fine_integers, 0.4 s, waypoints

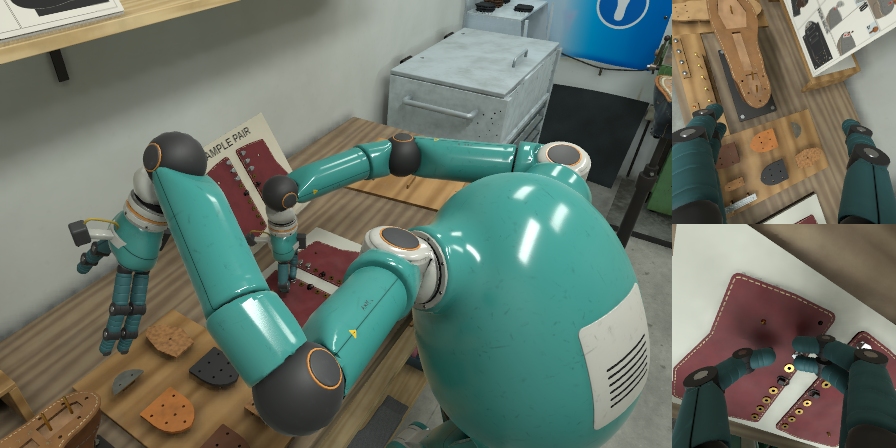R 382 250 854, 0 0 -100, 77 -64 0, 16, tips 0 -17 129, 12 16 131, -12 17 132. L 244 626 1129, 20 54 -82, 98 -7 19, 126, tips 0 75 145, 12 -74 147, -12 -74 147. Base. Camera -338 676 1611, 64 -50 -58, -62 -79 0
38202,24967,85446,28467,13267,11,1636,0,-1696,12945,1151,1599,13068,-1152,1700,13183,24386,62554,112915,-19740,-19479,-7879,12610,0,7513,14545,1151,-7407,14654,-1152,-7407,14654,0,0,0

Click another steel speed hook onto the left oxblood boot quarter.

38941,23868,85712,28484,13268,17,1646,0,-1844,12944,1151,1587,13076,-1152,1565,13120,24379,62539,112932,-19756,-19475,-7895,12610,0,7513,14545,1151,-7407,14654,-1151,-7407,14654,-4,6,1
